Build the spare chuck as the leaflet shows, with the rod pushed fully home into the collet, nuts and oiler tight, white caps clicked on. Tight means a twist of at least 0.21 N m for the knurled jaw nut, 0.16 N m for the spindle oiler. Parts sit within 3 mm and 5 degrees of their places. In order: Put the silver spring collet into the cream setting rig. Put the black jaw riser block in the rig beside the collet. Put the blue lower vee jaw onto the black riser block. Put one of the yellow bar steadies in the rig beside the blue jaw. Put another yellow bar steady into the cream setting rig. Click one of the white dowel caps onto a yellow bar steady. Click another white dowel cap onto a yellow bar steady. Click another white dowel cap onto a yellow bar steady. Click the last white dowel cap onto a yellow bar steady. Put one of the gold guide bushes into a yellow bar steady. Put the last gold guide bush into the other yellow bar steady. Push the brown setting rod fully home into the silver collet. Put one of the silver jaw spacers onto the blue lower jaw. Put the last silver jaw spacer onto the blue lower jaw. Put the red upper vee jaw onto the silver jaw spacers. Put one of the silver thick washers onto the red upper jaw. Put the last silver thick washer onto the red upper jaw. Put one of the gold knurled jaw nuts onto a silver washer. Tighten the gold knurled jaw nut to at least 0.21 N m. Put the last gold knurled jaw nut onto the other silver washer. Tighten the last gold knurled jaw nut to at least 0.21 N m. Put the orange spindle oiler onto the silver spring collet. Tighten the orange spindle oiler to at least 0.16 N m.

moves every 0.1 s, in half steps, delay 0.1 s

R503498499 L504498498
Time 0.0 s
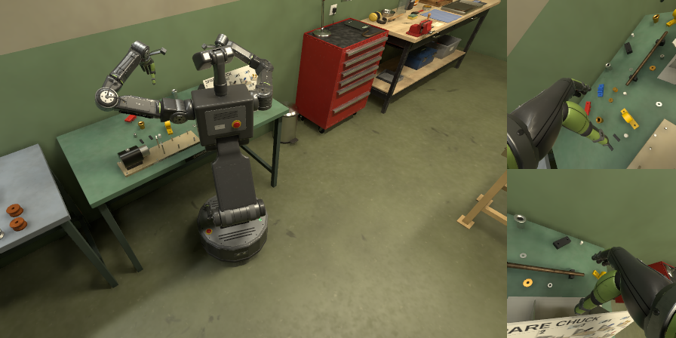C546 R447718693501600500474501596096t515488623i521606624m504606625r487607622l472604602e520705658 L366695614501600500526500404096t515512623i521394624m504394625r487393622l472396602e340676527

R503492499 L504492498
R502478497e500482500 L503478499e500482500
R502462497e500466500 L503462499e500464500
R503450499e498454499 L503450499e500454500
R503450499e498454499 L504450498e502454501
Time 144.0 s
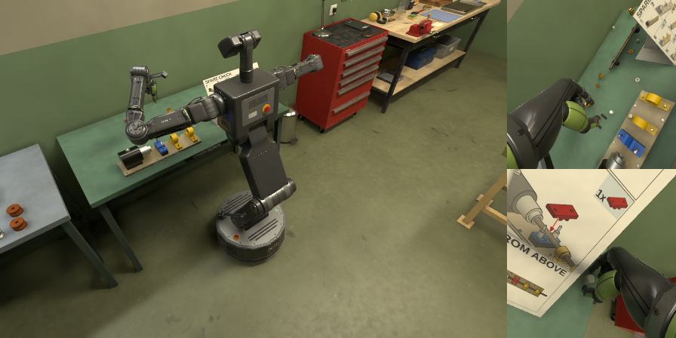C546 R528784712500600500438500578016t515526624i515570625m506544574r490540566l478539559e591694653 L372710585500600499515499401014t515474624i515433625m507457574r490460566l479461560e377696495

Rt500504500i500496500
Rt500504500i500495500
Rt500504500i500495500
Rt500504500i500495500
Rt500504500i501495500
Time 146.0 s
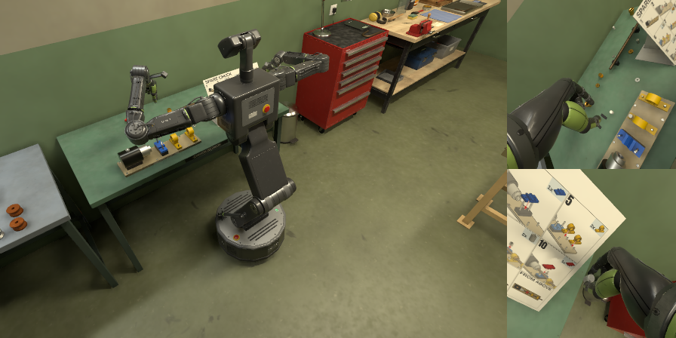C546 R525745710499600500435500576004t515534624i515561625m506544564r490541557l479541551e599688643 L372710585500600499515499401014t515474624i515433625m507457574r490460566l479461560e377696495

R484394485498494499500
R472402475500492500500r500502499
R456412462500488500500
R441436449500482500500
R427460438500478500500
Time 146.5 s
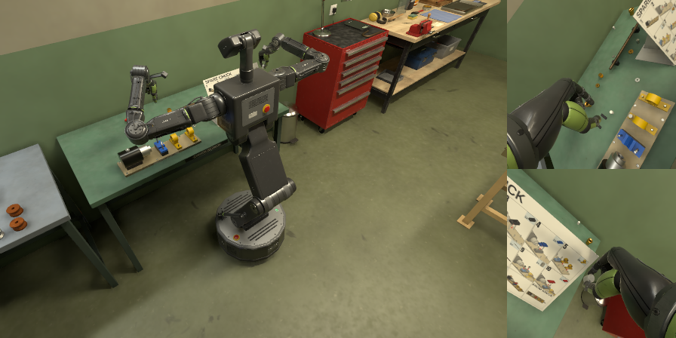C546 R517719703500600500429500571004t515534624i515561625m506545563r490543556l478542551e596688648 L373710585500600499515499401014t515474624i515433625m507457574r490460566l479461560e377696495

R420480433500478500500
R419494429498476499500
R419500429497476500500e460494540 Le498500499
R419498429499476502500e456490539
R419496429502476501500
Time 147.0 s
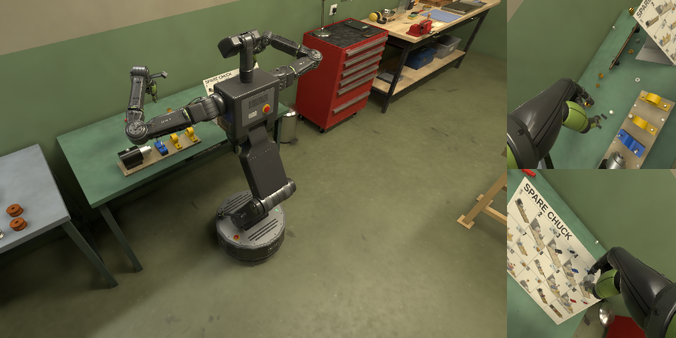C546 R492715683500600500414500551004t515534624i515561625m506545563r490543556l478542551e585687659 L372710585500600499515499401014t515474624i515433625m507457574r490460566l479461560e377696495

R419500429500476500500
R419500429500476500500
R419498429499476502500
R420498430499476502500
R420498430500476500500e411488536
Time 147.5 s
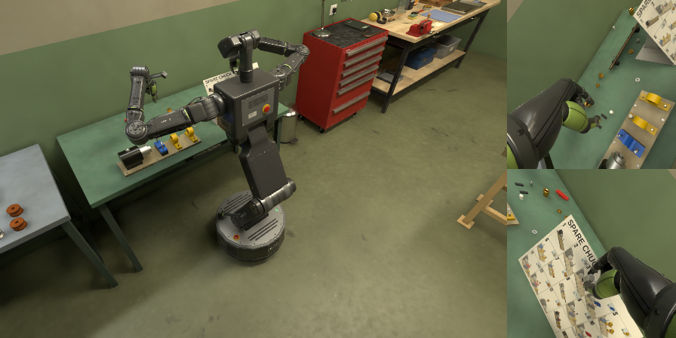C546 R469716664501600500405501530004t515534624i515561625m506545563r490543556l478542551e565685671 L372710585500600499515499401014t515474624i515433625m507457574r490460566l479461560e377696495

R419498429500476500500e408482531
R425498434500478503500
R456498459500486503500
R489498486
hold
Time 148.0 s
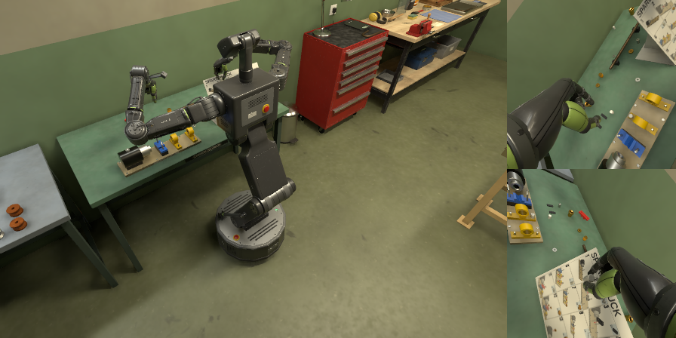C546 R453716651500600500401500515004t515534624i515561625m506545563r490543556l478542551e547683676 L372710584500600499515499401014t515474624i515433625m507457574r490460566l479461560e378696494

hold
hold
hold
hold
R502498501
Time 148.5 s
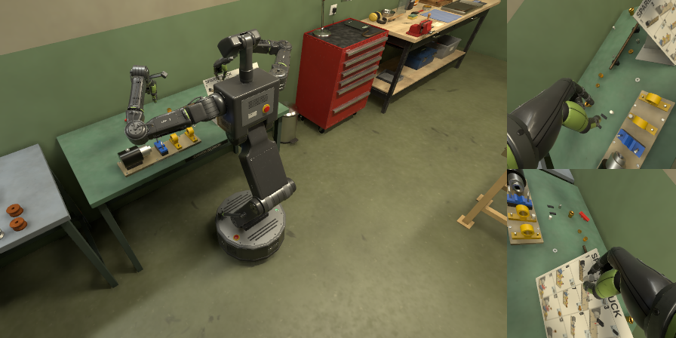C546 R454716651500600500401500515004t515534624i515561625m506545563r490543556l478542551e547683676 L372710585500600499515499401014t515474624i515433625m507457574r490460566l479461560e378696494

R504498501
hold
hold
hold
R468498469500488500500
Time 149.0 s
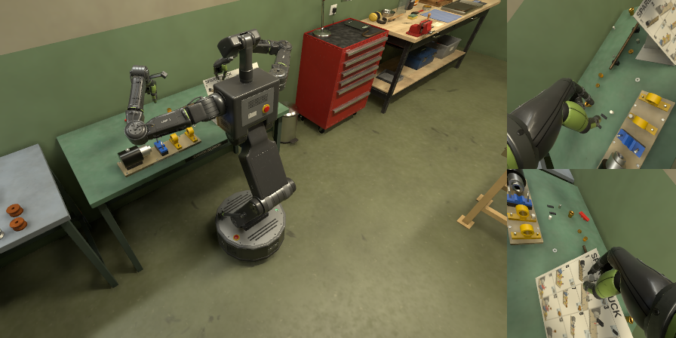C546 R454716651500600500401500515004t515534624i515561625m506545563r490543556l478542551e548683676 L372710585500600499515499401014t515474624i515433625m507457574r490460566l479461560e378696494

R433498440500478500500
R417500428500474500500
R417500428500474500500
R420498427500474500500e395490487
R423498430500476500500e398490479
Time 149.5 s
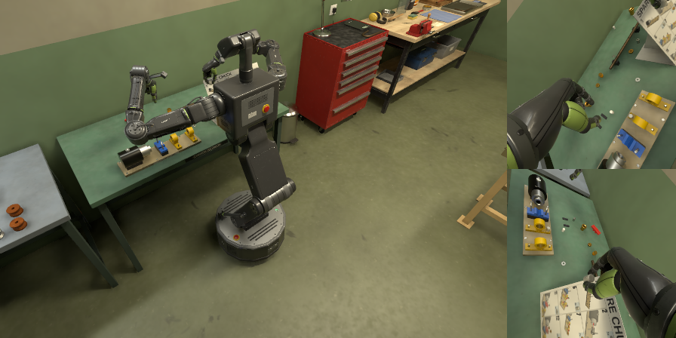C546 R432716633501600500400501492004t515534624i515561625m506545563r490543556l478542551e520681676 L372710585500600499515499401014t515474624i515433625m507457574r490460566l479461560e377696494

R424498431499476502500e403494473
R423498430500474503500
R423508433500476503500
R426524435499478502500
R437550444499480502500
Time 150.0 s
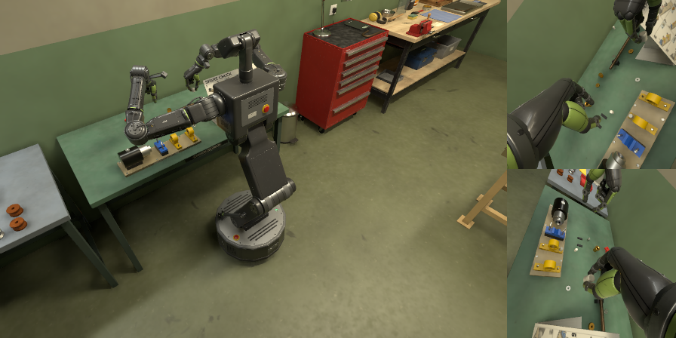C546 R410718614501600500405501469004t515534624i515561625m506545563r490543556l478542551e494682666 L372710584500600499515499401014t515474624i515433625m507457574r490460566l479461560e377697495

R453574457502486501500
R470590473500492503500
R483600486500496503500e484556487
R491606492e489554488 Le500498500
R492606491499498502500e490556487
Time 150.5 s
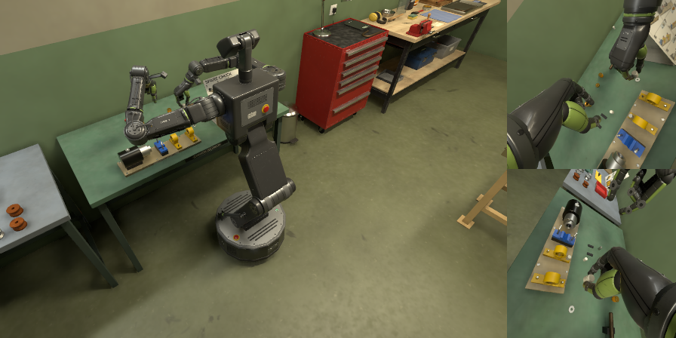C546 R402740607501600500408501462004t515534624i515561625m506545563r490543556l478542551e486695661 L372710584500600499515499401014t515474624i515433625m507457574r490460566l479461560e378696494

R492606491500498500500
R489598491
R492586491500498503500
R497566495
R500534497
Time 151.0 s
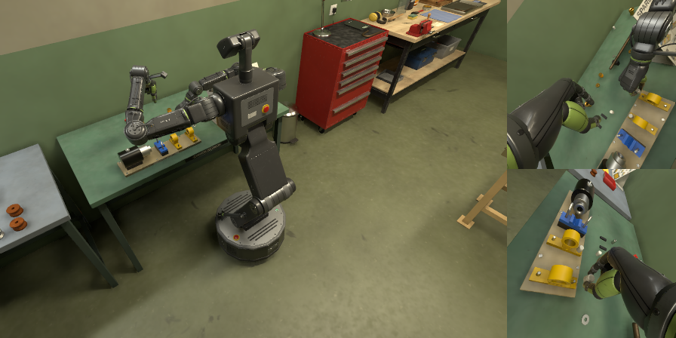C546 R399767605500600500408500460004t515534624i515561625m506545563r490543556l478542551e484710656 L372710584500600499515499401014t515474624i515433625m507457574r490460566l479461560e377696495

R503508500500500500500
hold
hold
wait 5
R504498498
R508498496502500501500
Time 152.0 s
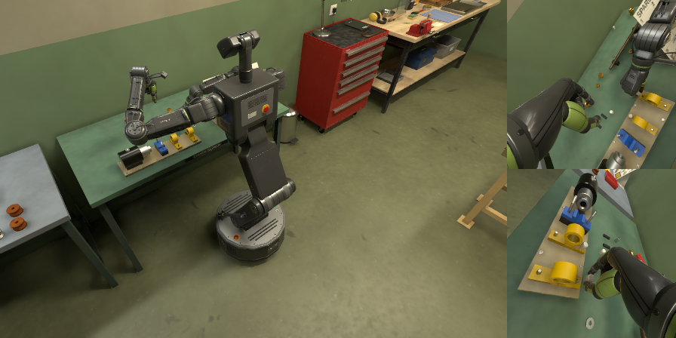C546 R398770604500600500408500460004t515534624i515561625m506545563r490543556l478542551e484711656 L372710584500600499515499401014t515474624i515433625m507457574r490460566l479461560e377696495

R511500493
R511502493
R511502493500500503500
R512502494
R512502494502500501500
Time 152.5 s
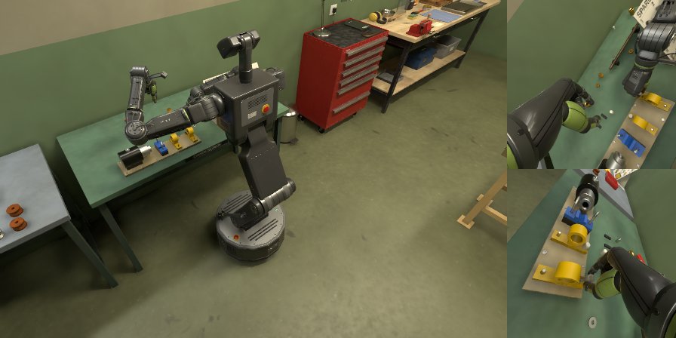C546 R400771603499600501408499460004t515534624i515561625m506545563r490543556l478542551e485712657 L372710584500600499515499401014t515474624i515433625m507457574r490460566l479461560e377696495

R509502495502500501500
R508504496
R507506498
R504508498
R503508500
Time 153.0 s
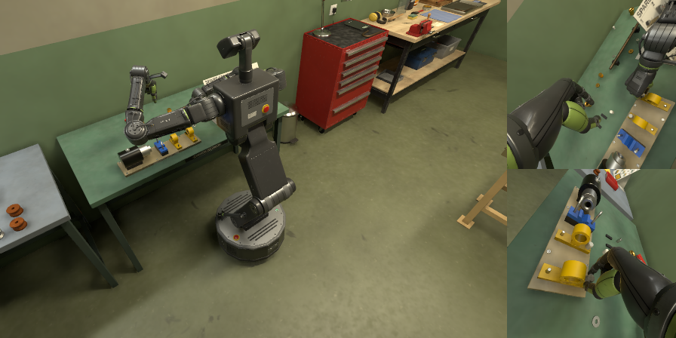C546 R402772602498600501408499460004t515534624i515561625m506545563r490543556l478542551e486713656 L372710584500600499515499401014t515474624i515433625m507457574r490460566l479461560e377696495

R503506500
R503508500
R503508500
hold
hold
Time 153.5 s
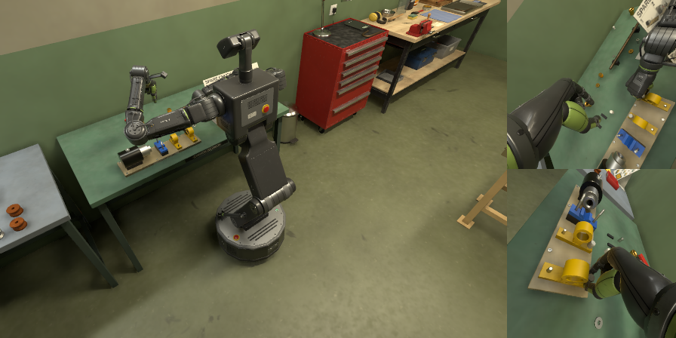C546 R402775602498600501408499460004t515534624i515561625m506545563r490543556l478542551e486715656 L372710584500600499515499401014t515474624i515433625m507457574r490460566l479461560e377696495

hold
Rt501507498i501493498
Rt500499500i500499500
Rt500498500i500502500
Rt500496500i500504500
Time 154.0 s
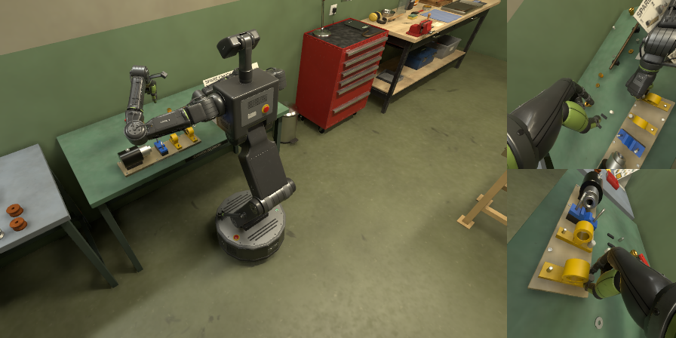C546 R402775602498600501408499460006t515533624i515563626m506545563r490543556l478542551e486715656 L372710584500600499515499401014t515474624i515433625m507457574r490460566l479461560e377696495

Rt500493500i500505500m500500502r500499502l500499501
Rt500495500i500504500m500501504r500497503l501498505
Ri500501500m500500505r500498506l500499503
Rm500498507r500499504l500498505
R503496500l500499504
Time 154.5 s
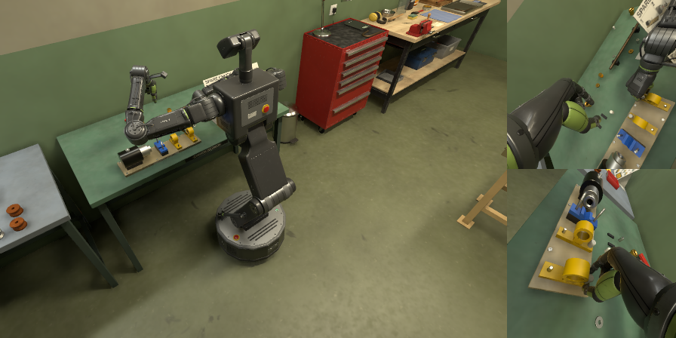C546 R402775602498600501408499460014t515527624i515568626m507544569r490540561l478540555e486715656 L372710585500600499515499401014t515474624i515433625m507457574r490460566l479461560e377696495

Rm500499504r500500502l501499504
R503492500m500500502r500500502
R503484500m500500502r500500502e496486502
R503480500r500500502
R503480500r500500502
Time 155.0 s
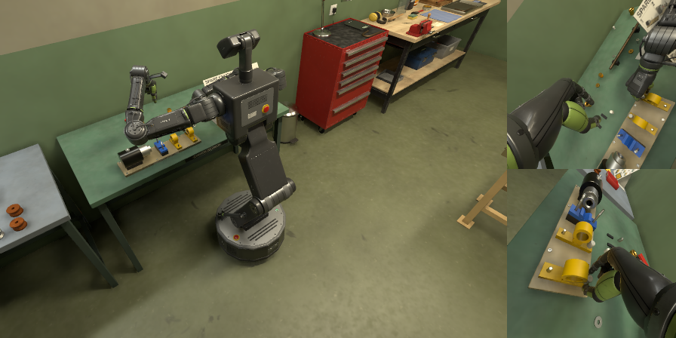C546 R402773602498600501408499460013t515527624i515567626m507543573r490540564l479539559e485712657 L372710584500600499515499401014t515474624i515433625m507457574r490460566l479461560e377696495

R503486500t500505500i500494500r500500502
R501492498
Rt500505500i500493500
Rt500504500i501493500
R502498501t500504500
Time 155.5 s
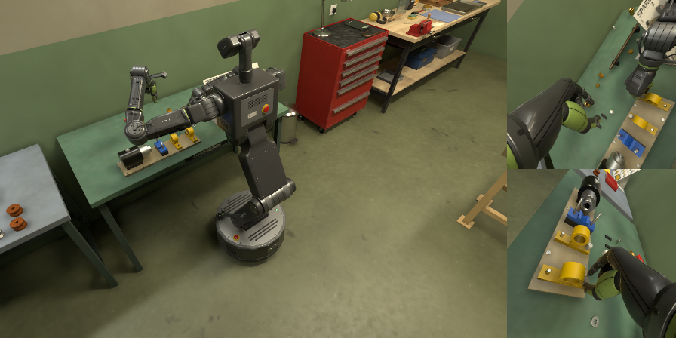C546 R402771602498600501408499460005t515532624i515561626m507543574r490540566l479539559e485712657 L372710584500600499515499401014t515474624i515433625m507457574r490460566l479461560e377696495

Rt500504500
R503498500t500501500i500498499
Rt500504499i501494498m500500499r500500499
Rt500502500i499500500m500500501r500500501
Rt500503499i500497499m500501500r500500499
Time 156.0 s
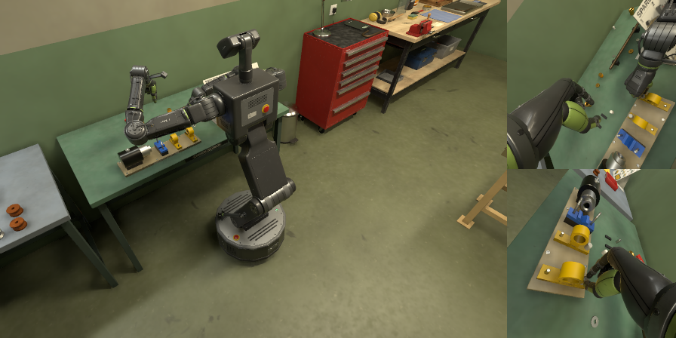C546 R401771602498600501408499460000t515537624i517553625m507543573r490540566l479539559e485712657 L372710584500600499515499401014t515474624i515433625m507457574r490460566l479461560e377696495

Rt500507498i501494498m500500498r500500497l500500498
R503502500t499500500i500502500m499500500r500500501l500500501
R503508500i499504501m500500501r500500501l500500501
R503510500t500498501
R503512500
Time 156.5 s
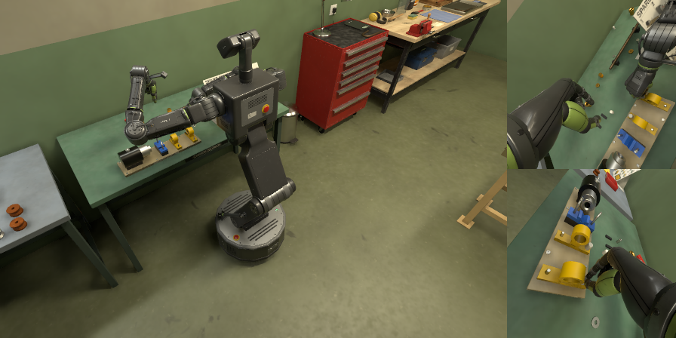C546 R401772602498600501408498460000t515538624i516554625m506544574r490540566l479539560e485712656 L372710584500600499515499401014t515474624i515433625m507457574r490460566l479461560e377696495

R503516500i499503501
R504518501
R506518502501500498500t500501500i499505502
R506518502i499506502
R502498501500500500500i499507503
Ri498508503
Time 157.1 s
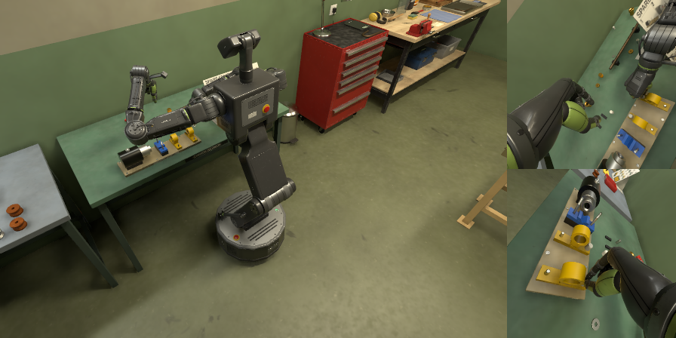C546 R401772602497600501409497460000t515537625i517552624m507544574r490540566l479539560e485713656 L372710584500600499515499401014t515474624i515433625m507457574r490460566l479461560e377696495

Ri499505501
R504500498i500498499
R504500498t500502500
Ri500497499
R503502500t501502499
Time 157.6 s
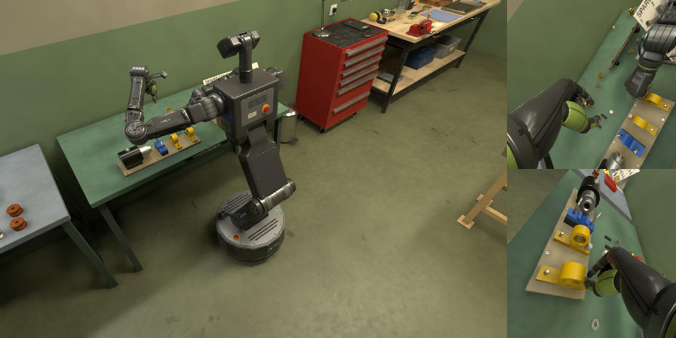C546 R401772602497600501409497460000t514538625i516557626m507544574r490540566l479539560e485713656 L372710584500600499515499401014t515474624i515433625m507457574r490460566l479461560e377696495

R503506500
R503510500500500497500
R504512501
R504516501
R506518499
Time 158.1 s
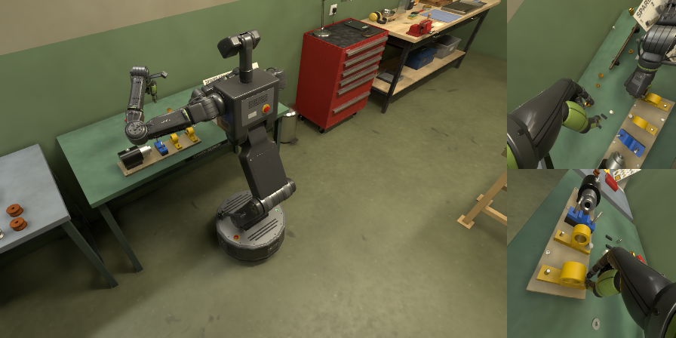C546 R401772602498600501409498460000t514538624i516556626m507544574r490540566l479539560e485713656 L372710584500600499515499401014t515474624i515433625m507457574r490460566l479461560e377696495

R504522501501500498500t502501500
R504522501
hold
Rt502500501
Ri500499499
R504512501t503490501i499509499 L500506503500498500500t500506500i500494500
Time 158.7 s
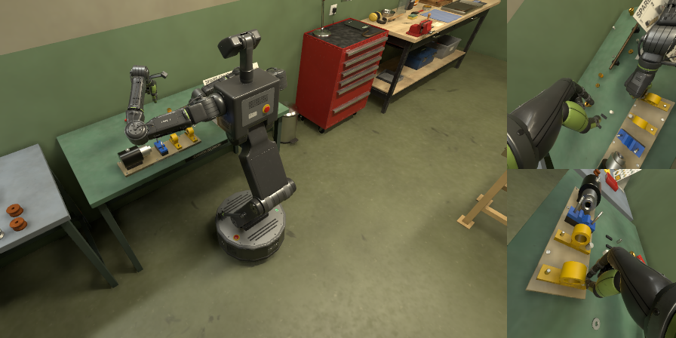C546 R401773602498600501409498459000t514538624i516556626m507544574r490540566l479539560e485713656 L372710584500600499515499401014t515474624i515433625m507457574r490460566l479461560e377696495

R504484501t503486501i499513499 L494528508500488500500
R511452506498502499500t503484501i499512499 L486552514500478500500
R531430522499508502500t500492500i500504500 L485568519502472501500
R554430541500512500500t498500500e542456544 L486578520502468501500
R570440554500514500500i500498501 L485582521502466501500
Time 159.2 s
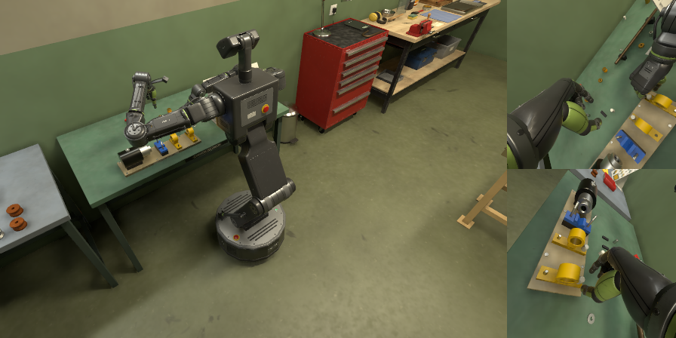C546 R405763605498600501407499463017t517524624i515568625m507544574r490540566l479539560e490706662 L368723588501600499532499405023t515479624i515427625m507457574r490460566l479461560e378698493

R575446560500516500500 L482584522502468501500
R576450564498518499500 L480588522502468501500
R576452564500518497500t500501500 L476588520502466501500
R578450563500518497500 L478590518502466501500
R578450563500518497500e590464529 L479590519500466503500
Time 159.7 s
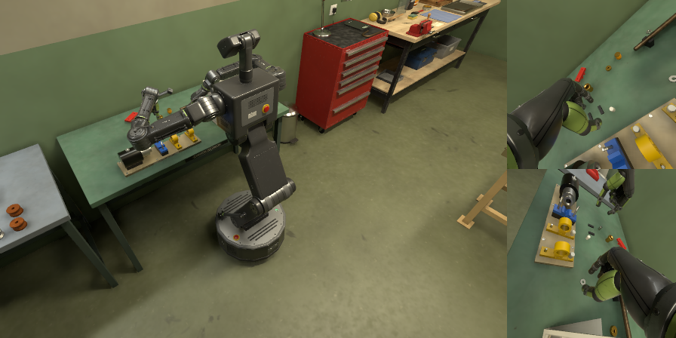C546 R425749622499600501402499479014t515526625i515567625m507544574r490540566l479539560e513699674 L363748593501600500560499420023t515479624i515427625m507457574r490460566l479461560e378709498

R579452564500518500500e592460520 L481590521500468503500
R579452564500518500500e597466514 L482584519500470500500
R579454564500516497500 L486570514500474500500
R578454566500516497500 L490550510500480503500
R580456567498518499500 L496524505
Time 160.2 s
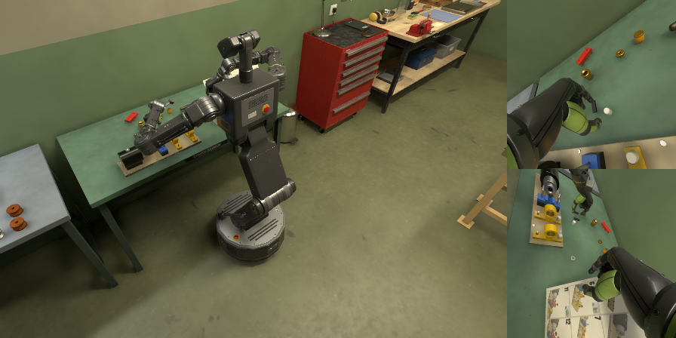C546 R446736640499600501400500495013t515527625i515567625m507544574r490540566l479539560e541691677 L358770598501600500579499439023t515479624i515427625m507457574r490460566l479461560e380722506

R581458565498518499500 L500504500
R581458565500518497500
R581460565500518497500
R580460567500518500500e589486464
R580462567500518500500
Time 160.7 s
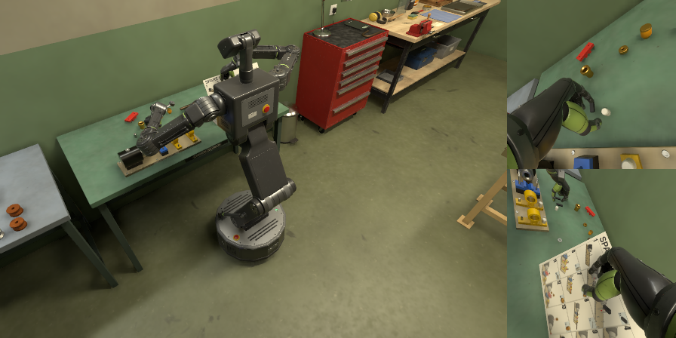C546 R470724660500600501401500515013t515527625i515567625m507544574r490540566l479539560e568687670 L357772598500600500581500441023t515479624i515427625m507457574r490460566l479461560e380723506

R581464565498518499500
R581464565498518499500
R581462565501520498500
R576464562501518498500
R564472552498514499500
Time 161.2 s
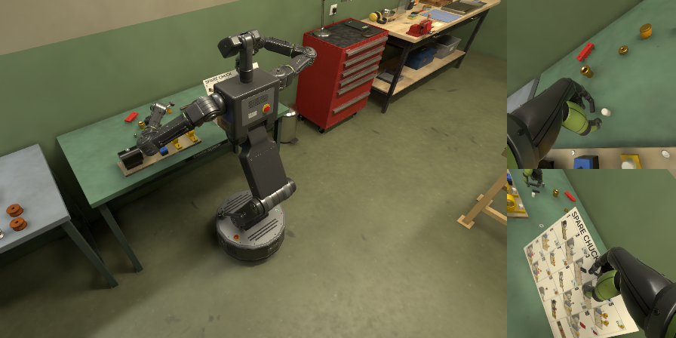C546 R490715677500600500405500531013t515527625i515567625m507544574r490540566l479539560e586687658 L357772598500600500581500441023t515479624i515427625m507457574r490460566l479461560e380723506

R547478538498510499500
R523488519501506498500
hold
hold
hold
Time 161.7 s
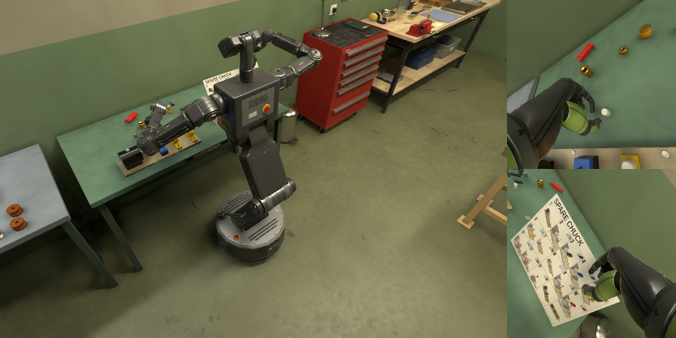C546 R498712684501600500407501537013t515527625i515567625m507544574r490540566l479539560e588687656 L357772599500600500581500441023t515479624i515427625m507457574r490460566l479461560e380723506

L501498498
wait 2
R501500496
hold
R500498497
hold
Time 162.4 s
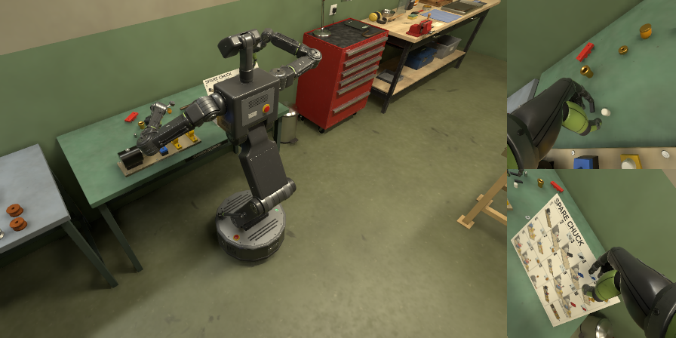C546 R497712683501600500407501537013t515527625i515567625m507544574r490540566l479539560e588687656 L357772599500600500581500441023t515479624i515427625m507457574r490460566l479461560e380723506

hold
L502518501
L502542507501502498500
L502554507
L502550501500502500500
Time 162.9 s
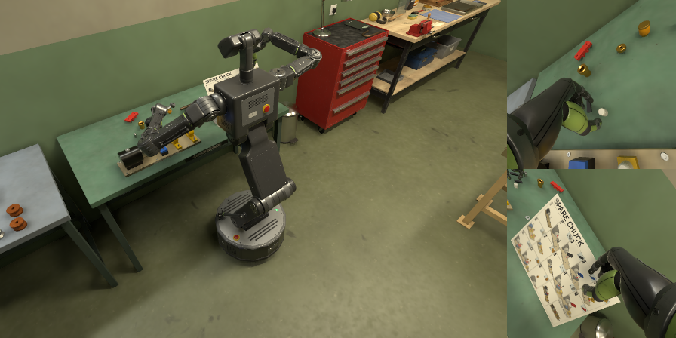C546 R497712683501600500407501537013t515527625i515567625m507544574r490540566l479539560e588687656 L358778600500600500580500440023t515479624i515427625m507457574r490460566l479461560e381726508

L501532498
L500512497
hold
Lt500497500i500502500
Lt500495500i500505500
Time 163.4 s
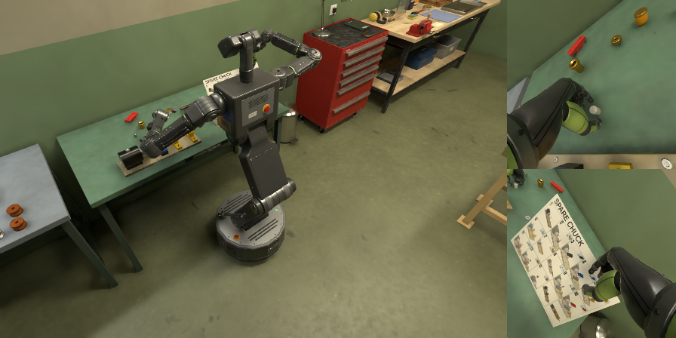C546 R497712683501600500407501537013t515527625i515567625m507544574r490540566l479539560e588687656 L358785600500600500580500440021t515478624i515428625m507457574r490460566l479461560e382728508

Lt500495500
Lt500495500i500505500
Lt500496500i500505500
Lt500496500i500505500
Lt500496500i500505500
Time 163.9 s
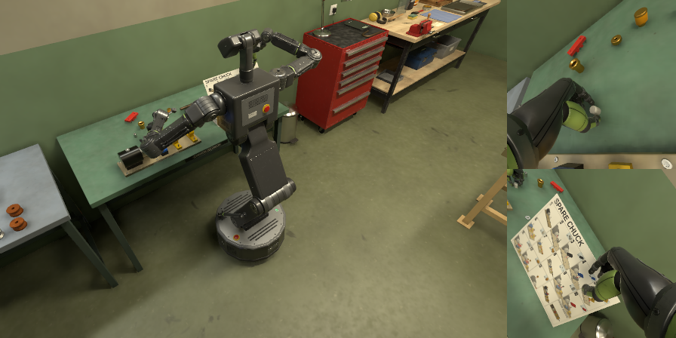C546 R497712683501600500407501537013t515527625i515567625m507544574r490540566l479539560e588687656 L358785600500600500580500440011t515471624i515435625m507457574r490460566l479461560e382728508

L501498498t500496500i500505500
Lt500496500i501505500
Lt500496500
Lt501496499i501505499
Lt501491497i501510497m500500497r500500497l500499498
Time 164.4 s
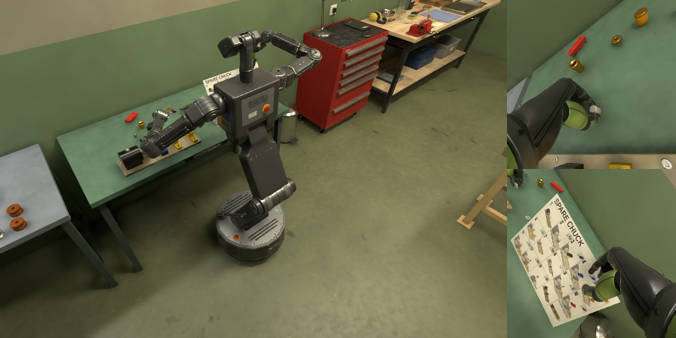C546 R497712683501600500407501537013t515527625i515567625m507544574r490540566l479539560e588687656 L358784600500600500580500440006t515468625i516439626m507457574r490460566l479461560e382728508

Lt501486495i502515494l501500497
Li502514495m500500497r500500497l501500497
Lt501485495i502514495m500500497r500500497l501500497
Lm500500497r500500497
Lm500500497r500500497l500500498
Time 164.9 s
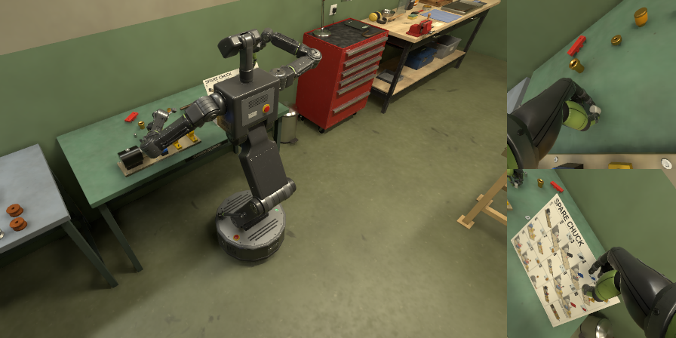C546 R497712683501600500407501537013t515527625i515567625m507544574r490540566l479539560e588687656 L358785600500600500580500440004t515467624i516440625m507456569r490460561l479461555e382728508

Lm500500497r500500497l500500498
L501480498
L501456498t502485496m500500497r500499498l500499498
L501432498
L503420497
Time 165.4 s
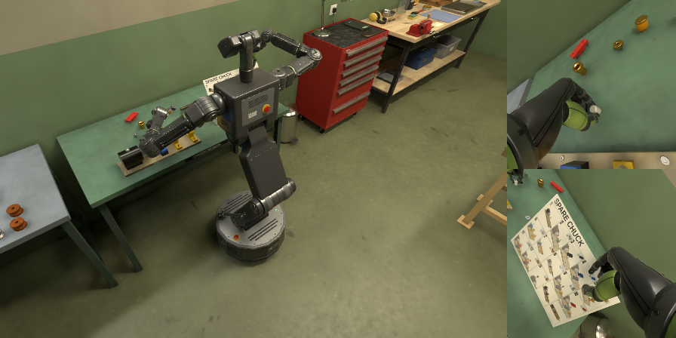C546 R497712683501600500407501537013t515527625i515567625m507544574r490540566l479539560e588687656 L358774600500600500580500440004t515467624i516440625m507456565r490460558l479460552e381725507

L503414497m500499498r500499499l500499499e483464499
L501414496
L501426496
L501442498t502485495r499499499l500499499
L501464498
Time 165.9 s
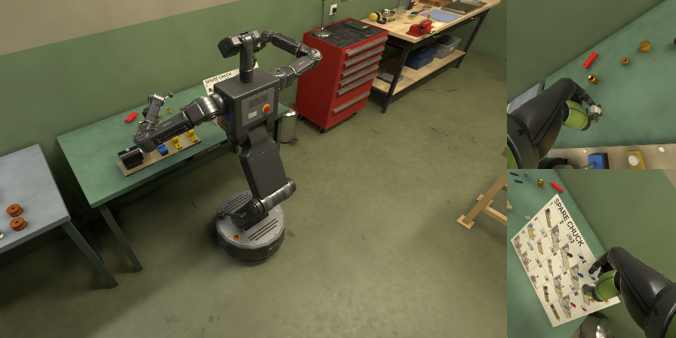C546 R497712683501600500407501537013t515527625i515567625m507544574r490540566l479539560e588687656 L358756600500600500580500440005t515467624i516440625m507455563r490459557l478459551e377718508

L501484498
hold
hold
hold
B499499504
B498495514
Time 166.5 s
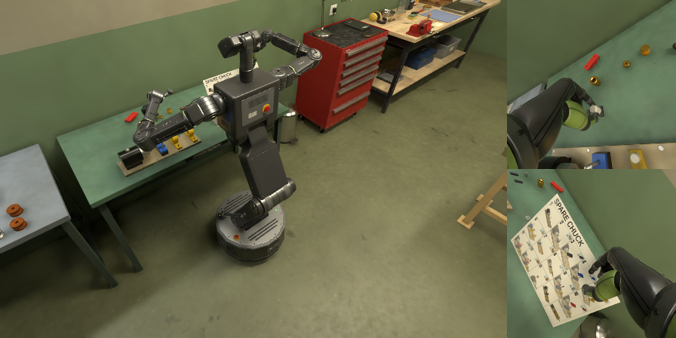C546 R496712683501600500407501536013t515527625i515567625m507544574r490540566l479539560e588687656 L358754598500600500580500440005t515467624i516440625m507455563r490458556l478458551e377717508

B497491526
B495487538
B493483549
B492480558
B492478565
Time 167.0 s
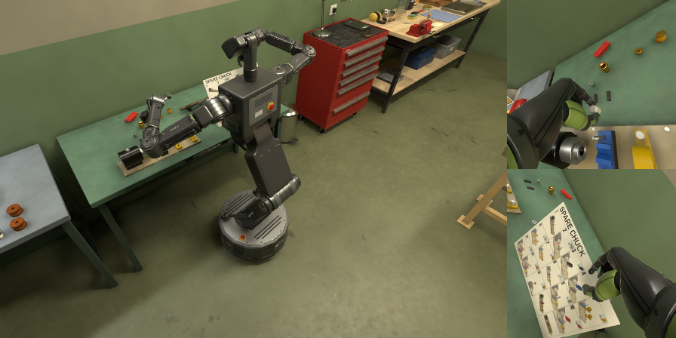C546 R485712684501600500402501521013t515527625i515567625m507544574r490540566l479539560e579687672 L361754579500600500588500453005t515467624i516440625m507455563r490458556l478458551e394717492

B492476571
B491474575
B491474575
B491474574
B491475572
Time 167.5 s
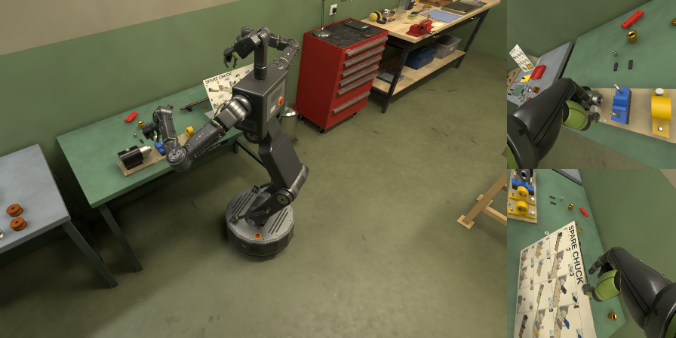C546 R463712682501600501400501493013t515527625i515567625m507544574r490540566l479539560e557687696 L373754547500600500598500480005t515467624i516440625m507455563r490458556l478458551e429717472

B492477567
B493480559
B494483550
B495487540
B496491529
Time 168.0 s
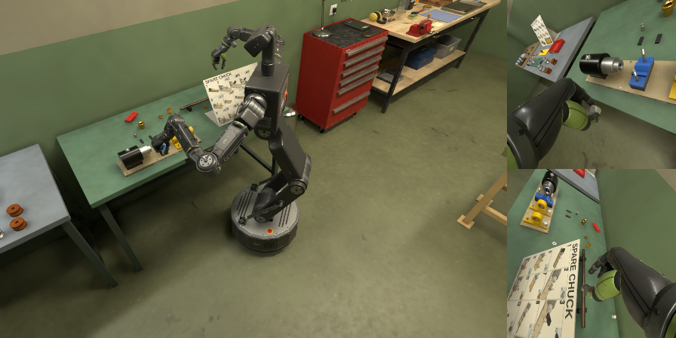C546 R447712676501600501404501472013t515527625i515567625m507544574r490540566l479539560e536687710 L388754525500600500600500501005t515467624i516440625m507455563r490458556l478458551e459717463

B497494517
hold
hold
hold
hold
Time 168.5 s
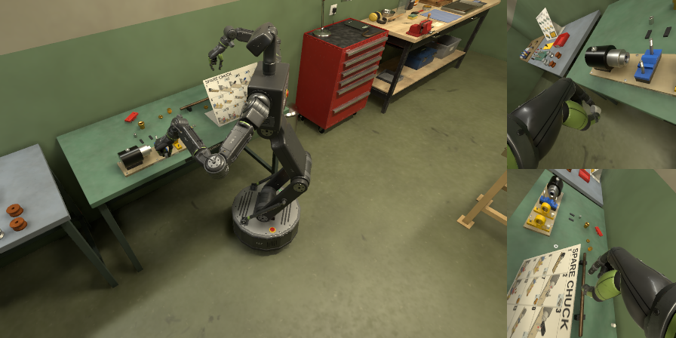C546 R445712675501600501405501469013t515527625i515567625m507544574r490540566l479539560e533687711 L391754522500600500600500504005t515467624i516440625m507455563r490458556l478458551e464717463

hold
hold
L514500528500488500500
L526504556500476500500
L532508577500470500500
